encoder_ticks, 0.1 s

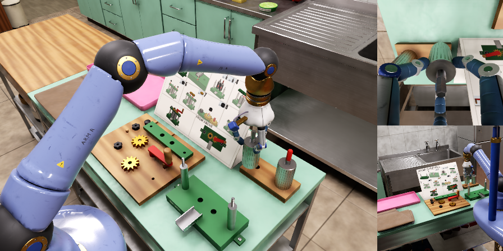R joints -10 49 -31 67 24 70 -79, 640 -61 132, 1 0 -100, 51 86 0, 42, tips 0 -28 146, 26 15 146, -25 14 146. Torso joints 583. Base. Camera 116 -414 720, 49 59 -64, 74 -67 -5
1931,2609,1701,2807,2325,2839,1147,42,0,-28,146,26,15,146,-25,14,146,583,0,0,2048

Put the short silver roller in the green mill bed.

1880,2495,1689,2996,2295,2769,1133,27,0,-4,134,-4,-3,128,7,-4,127,584,0,0,2048
